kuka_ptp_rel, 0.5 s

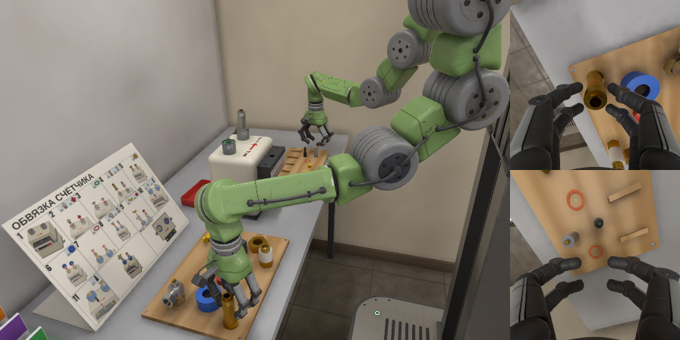R joints 37 22 1 68 144 111 127, 455 -480 746, 0 0 -100, 94 -34 0, 33, tips 18 -25 130, 18 24 131, -18 24 130, -18 -24 131. L joints 30 -14 56 46 146 107 -84, 430 396 762, 0 -1 -100, 94 -34 0, 36, tips 18 26 147, 18 -26 147, -18 -25 147, -18 25 147. Torso joints 739. Base. Camera 147 891 1370, 35 -81 -46, -93 -36 -7

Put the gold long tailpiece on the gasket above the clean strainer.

R: GRIP(33.4)
L: PTP_REL {A1 0.03, A2 0.33, A3 -0.38, A4 -0.24, A5 0.19, A6 -0.39, A7 0.16}
L: GRIP(5.4)
L: SET_thumb({thumb_x 0.0, thumb_y -16.7, thumb_z -6.6})
L: SET_index({index_x 0.0, index_y 20.7, index_z -9.1})
L: SET_middle({middle_x 0.0, middle_y 20.4, middle_z -9.0})
L: SET_ring({ring_x 0.0, ring_y -21.3, ring_z -8.0})
